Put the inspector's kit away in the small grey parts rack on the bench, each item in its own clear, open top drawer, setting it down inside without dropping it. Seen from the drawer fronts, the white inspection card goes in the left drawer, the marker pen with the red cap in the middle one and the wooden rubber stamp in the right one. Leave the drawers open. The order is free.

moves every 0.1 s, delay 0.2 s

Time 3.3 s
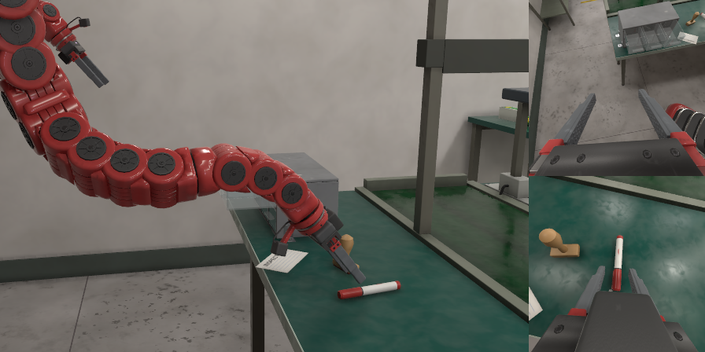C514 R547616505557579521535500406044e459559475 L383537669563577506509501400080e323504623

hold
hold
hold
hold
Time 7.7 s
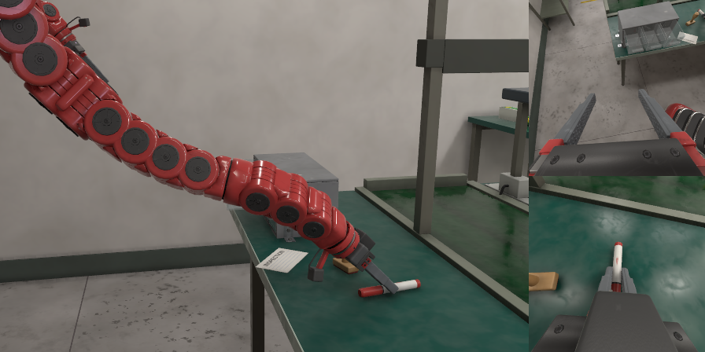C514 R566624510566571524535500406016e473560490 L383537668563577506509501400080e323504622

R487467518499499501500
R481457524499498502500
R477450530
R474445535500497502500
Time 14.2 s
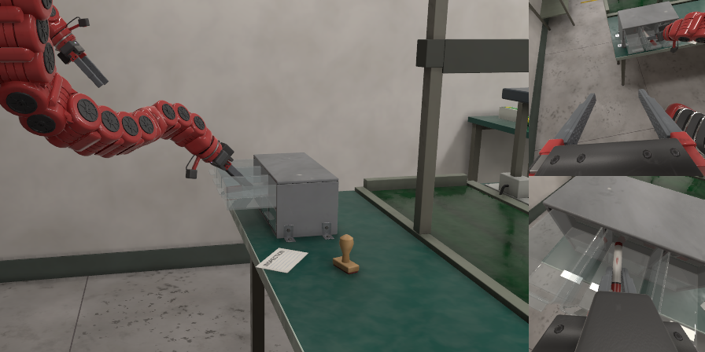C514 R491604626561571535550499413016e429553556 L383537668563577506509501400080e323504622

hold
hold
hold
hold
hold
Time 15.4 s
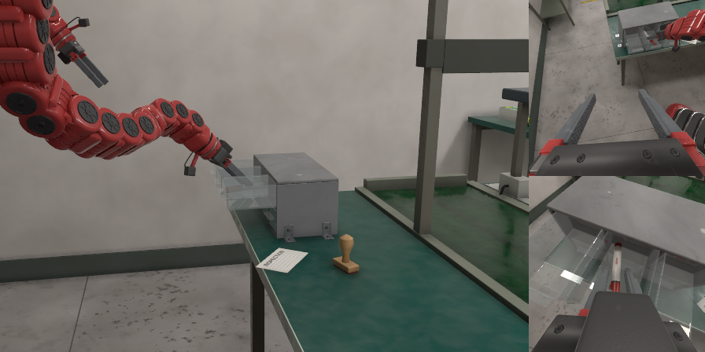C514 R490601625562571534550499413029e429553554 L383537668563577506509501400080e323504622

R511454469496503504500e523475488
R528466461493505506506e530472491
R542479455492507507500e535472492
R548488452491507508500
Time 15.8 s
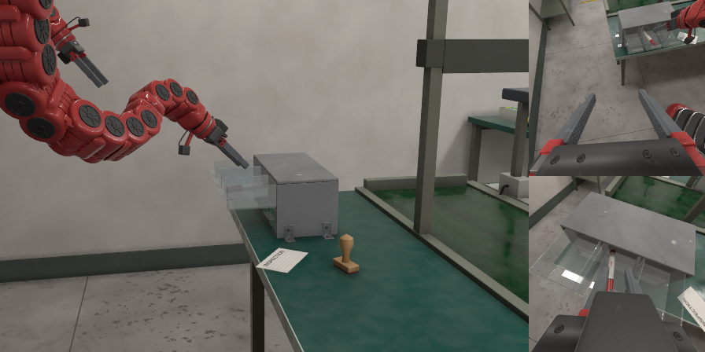C514 R488585619561572534549499413029e433549549 L383537668563577506509500400080e323504622

R550490450492507508500
R549491448493506508506
R546492446494506509500
R544494445495505509500
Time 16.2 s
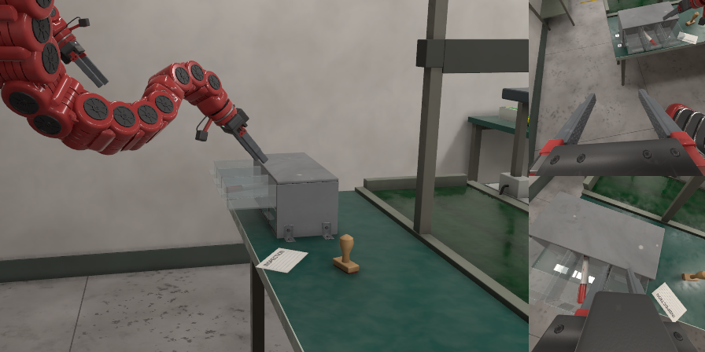C514 R502580605557579523544494410035e445541546 L383537668563577506509501400080e323504622

R540495443496505508500
R537497441496504508500
R533503439497504507500
R531510438498503507508
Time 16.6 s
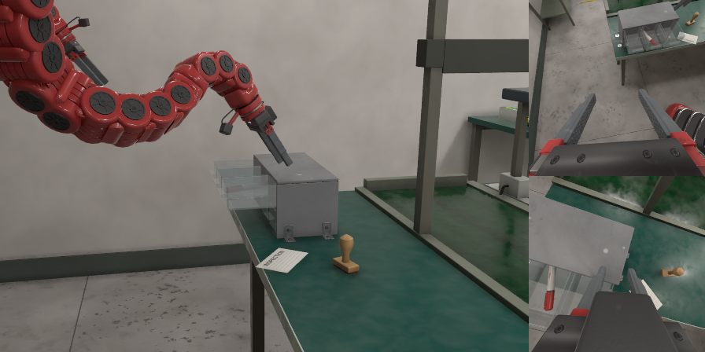C514 R517579589551585515539493408041e456536539 L383537668563577506509501400080e323504622

R530518439499503507500
R529524440499503507512
R528530441500503508500
R527533443501503507497
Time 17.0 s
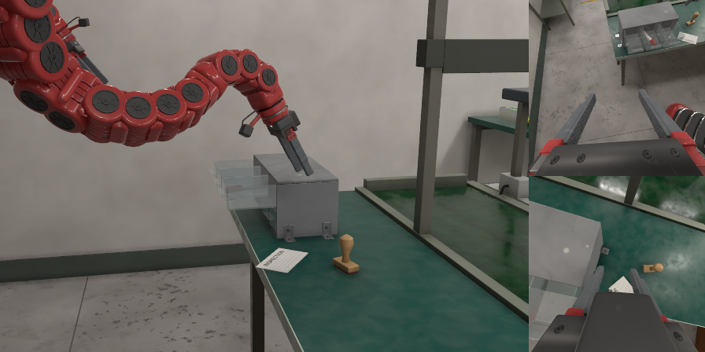C514 R527581570544589510536493407049e464534528 L383537668563577506509501400080e323504622

R526535445502502506500
R524535446502502505500
R520532452502501504500
R516527460502501503500
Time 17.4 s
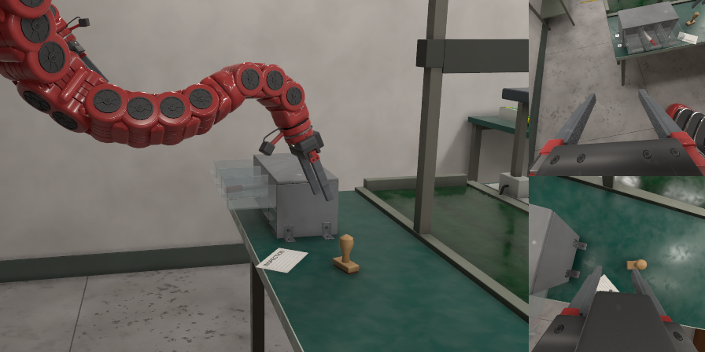C514 R536591552537592509533496406055e470536518 L383537668563577506509501400080e323504622

R511518472501500502500
R507511482500500501506
R504504491500500500500
R502501495
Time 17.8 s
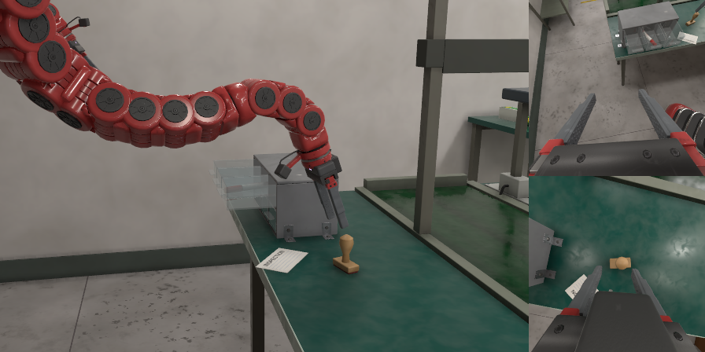C514 R542601539532594511532500405055e474539512 L383537668563577506509501400080e323504622

R501500497500500500497
R500499498
hold
hold
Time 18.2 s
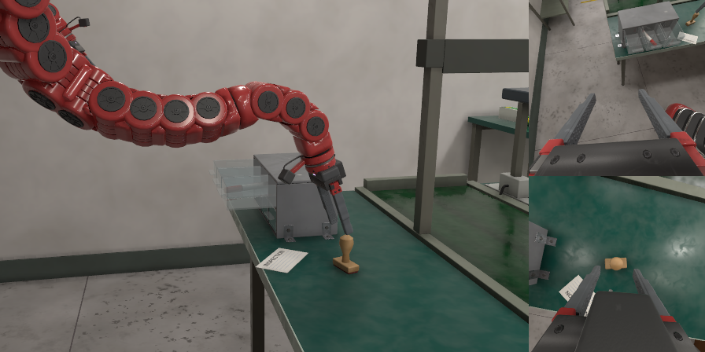C514 R544602537532594511533500405061e475539511 L383537668563577506509501400080e323504622

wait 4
R499499500
R498499500
hold
hold
hold
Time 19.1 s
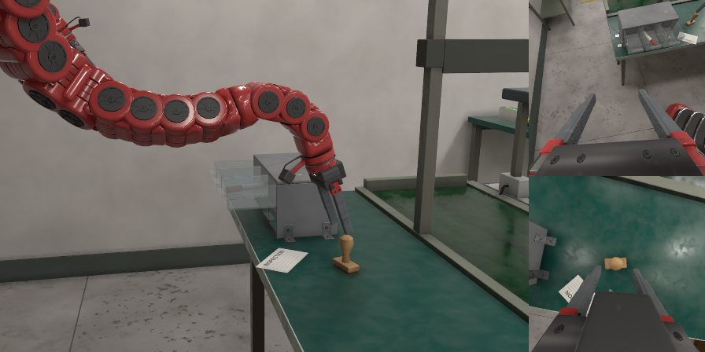C514 R544602537532594511533500406058e475539511 L383537668563577506509501400080e323504622

R502506500
R504513501
R507521503
R508525504500500500493
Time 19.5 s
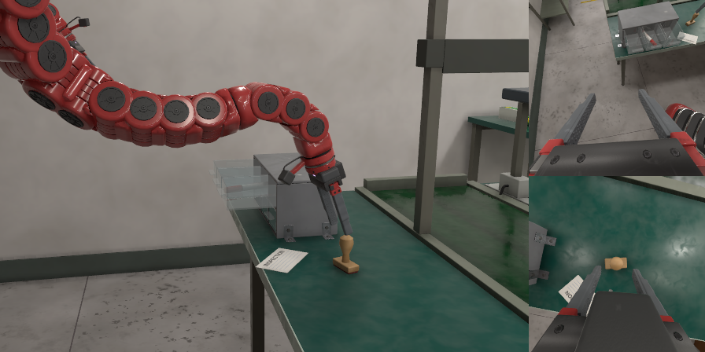C514 R544603537532594511533500406058e475539511 L383537668563577506509501400080e323504622

R508525504
R506522502
R504514502500500499500
hold
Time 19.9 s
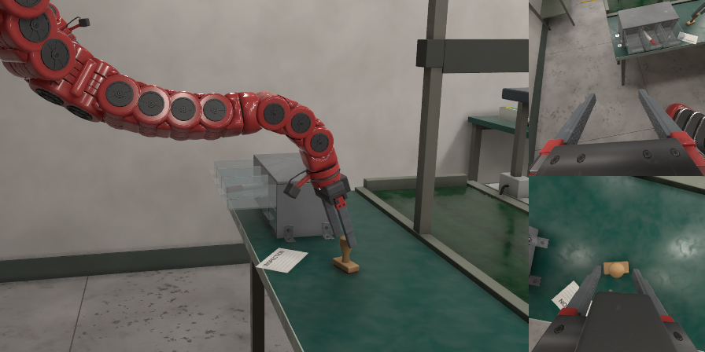C514 R547611538532594511533500405052e477539517 L383537668563577506509501400080e323504622

hold
R500500499500500499470
R499499499
hold
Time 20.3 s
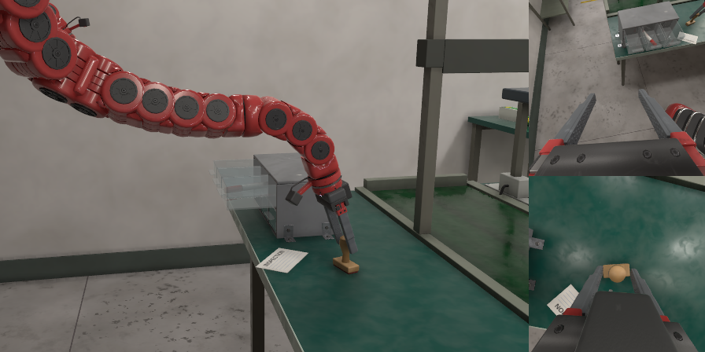C514 R547614539532594511533500405044e478539519 L383537668563577506509501400080e323504622

hold
hold
hold
R498494501
R496488503500499500500
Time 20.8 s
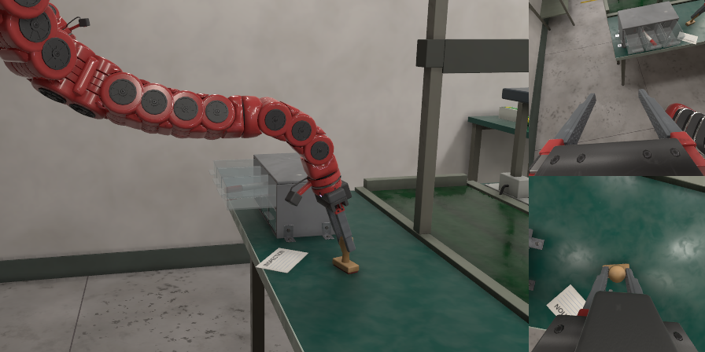C514 R547614539533594511533500405030e477540519 L383537668563577506509501400080e323504622

R492476508500497500500
R488465512500495500500
R483453518500494500500
R479445524500492500500
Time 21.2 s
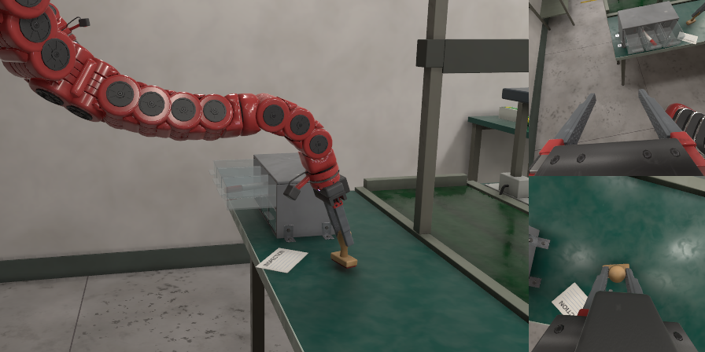C514 R546610540533594511534499406030e476540518 L383537668563577506509501400080e323504622

R473443529500491501500
R468444533500490502500
R465447537500490502500
R463452541500490501500
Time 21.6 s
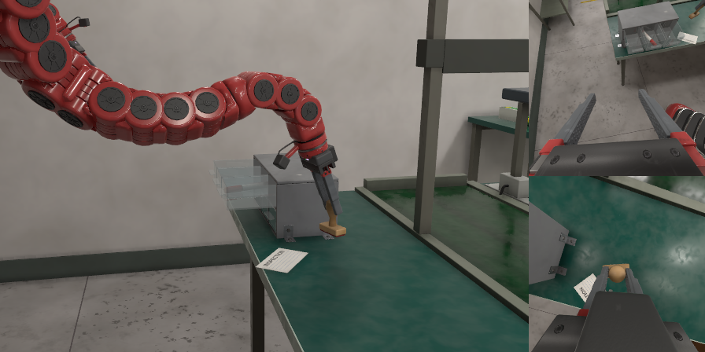C514 R539594548532594513542499409030e474537515 L383537668563577506509501400080e323504622

R460458545501490501500e492480518
R457465547501490501500e488479521
R455473550500490501500
R453481552500490501500
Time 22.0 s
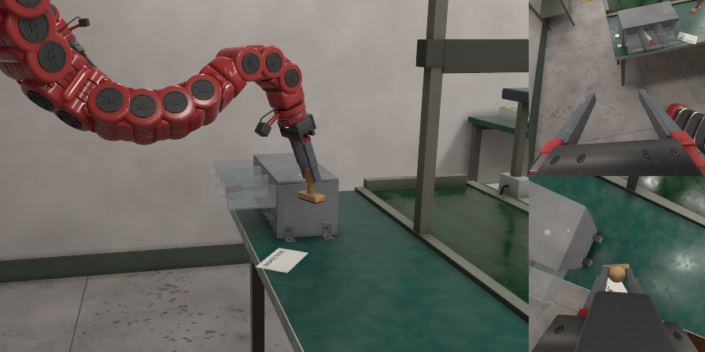C514 R528579561530594517551499414030e472531517 L383537668563577506509501400080e323504622

R452488554500490501500e483494536
R452492555500491500500e478496536
R451495554500491500500e476496537
R453497551500492500500
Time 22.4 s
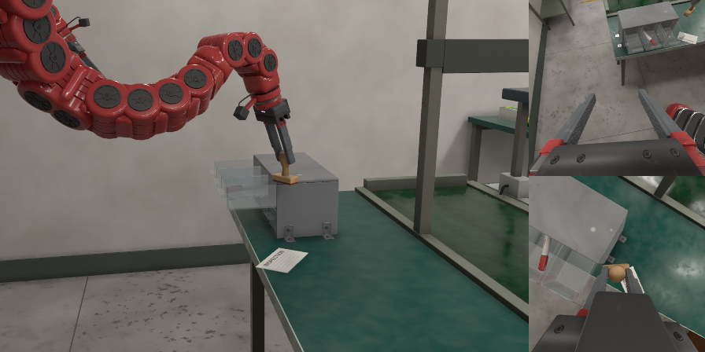C514 R513574577528594520560499420030e467527525 L383537668563577506509501400080e323504622

R459498544500493500500
R467499535501494501500
R477498523
R486498514
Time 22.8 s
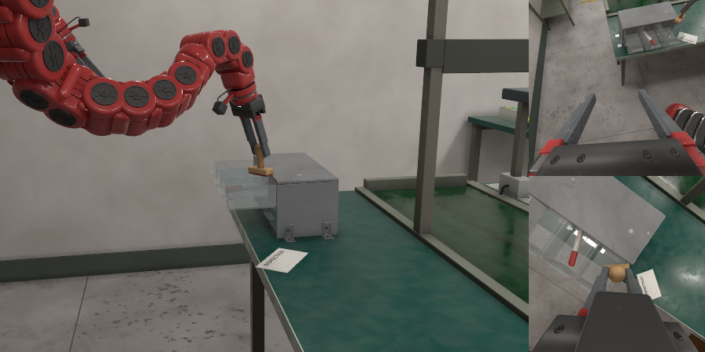C514 R499573593526594522566499425030e460526536 L383537668563577506509501400080e323504622

R492498507
R496498503500499500500
hold
hold
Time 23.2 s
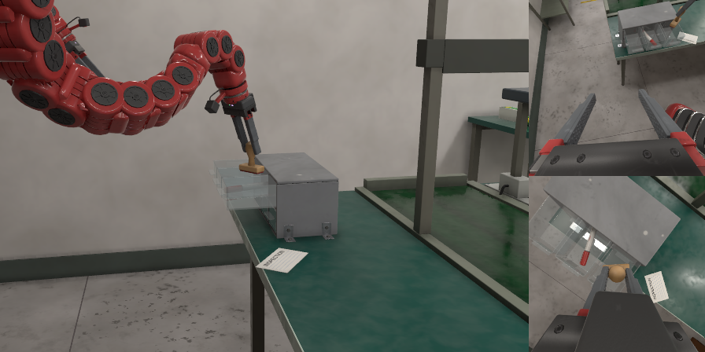C514 R494573598525594523569500427030e457527540 L383537668563577506509501400080e323504622

hold
hold
hold
hold
R501499498
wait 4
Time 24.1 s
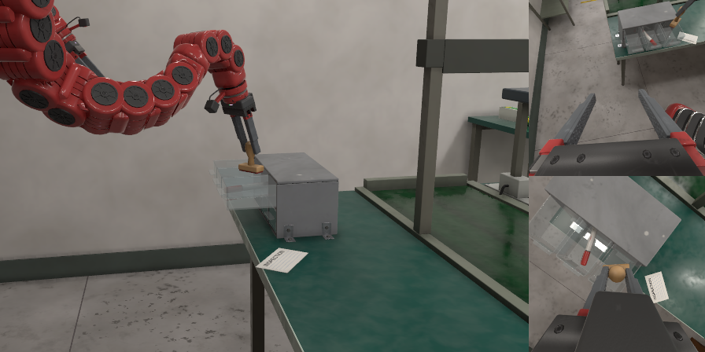C514 R494573598525594523569500428030e457527541 L383537668563577506509501400080e323504622

R499504498
R499511498
R500522497499500501500
R500530497
R500535497499500501500
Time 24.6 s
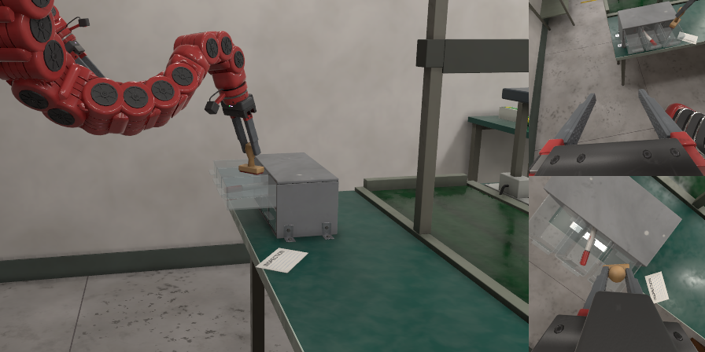C514 R494575598525594523569500428030e457528540 L383537668563577506509501400080e323504622

R500535498
R499531499
R499526499
R499521500500500500500
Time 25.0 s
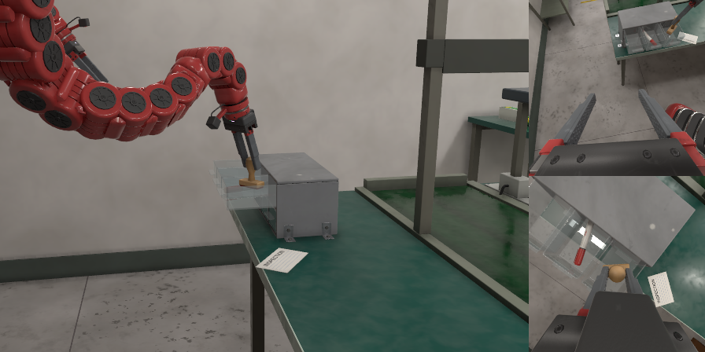C514 R494585597523595522569500428030e455533540 L383537668563577506509501400080e323504622

R500516500
hold
R500504499
hold
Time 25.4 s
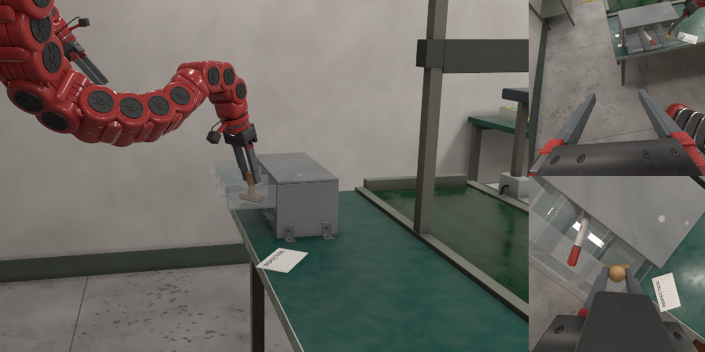C514 R494593598523595522569500428030e454537540 L383537668563577506509501400080e323504622

hold
hold
R500499499500500500500
hold
hold
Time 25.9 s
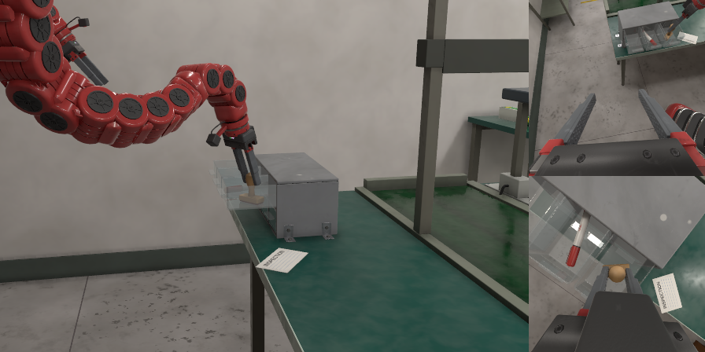C514 R494593598524595522569499428030e454538540 L383537668563577506509501400080e323504622

hold
R500499499500500500516
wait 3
R500499499
hold
